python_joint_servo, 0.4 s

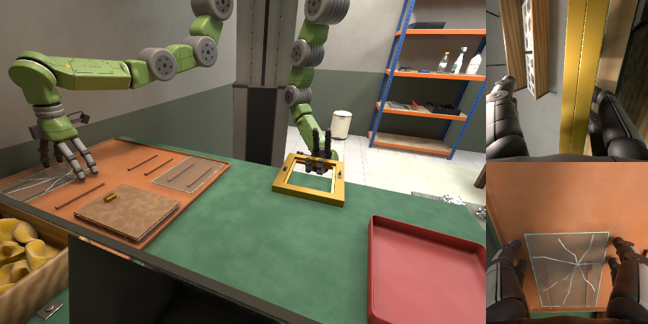R joints 41 24 42 30 140 117 32, 490 -553 21, -1 0 -100, 37 93 -1, 126, tips 18 -78 144, 18 78 145, -18 77 145, -18 -78 145. L joints 29 -24 4 75 -81 94 15, 404 153 39, 82 -43 37, 34 -16 -93, 73, tips 18 4 145, 18 -85 142, -18 -90 139, -18 2 144. Torso joints 709. Base. Camera 1047 -39 340, -89 -3 -45, -5 100 2
right.servo_j([0.710, 0.414, 0.725, 0.516, 2.448, 2.041, 0.554])
right.gripper.move(0.126)
right.move_thumb(0.018, -0.078, 0.144)
right.move_index(0.018, 0.078, 0.145)
right.move_middle(-0.018, 0.077, 0.145)
right.move_ring(-0.018, -0.078, 0.145)
left.servo_j([0.510, -0.423, 0.067, 1.311, -1.411, 1.645, 0.268])
left.gripper.move(0.073)
left.move_thumb(0.018, 0.004, 0.145)
left.move_index(0.018, -0.085, 0.142)
left.move_middle(-0.018, -0.090, 0.139)
left.move_ring(-0.018, 0.002, 0.144)
torso.move(0.709)
base.move(0.000, 0.000, 0.000)

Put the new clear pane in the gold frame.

right.servo_j([0.708, 0.391, 0.799, 0.518, 2.404, 2.119, 0.511])
right.move_thumb(0.018, -0.083, 0.142)
right.move_index(0.018, 0.083, 0.142)
right.move_middle(-0.018, 0.083, 0.142)
right.move_ring(-0.018, -0.083, 0.142)
left.servo_j([0.512, -0.428, 0.070, 1.314, -1.416, 1.626, 0.285])
left.move_middle(-0.018, -0.091, 0.140)
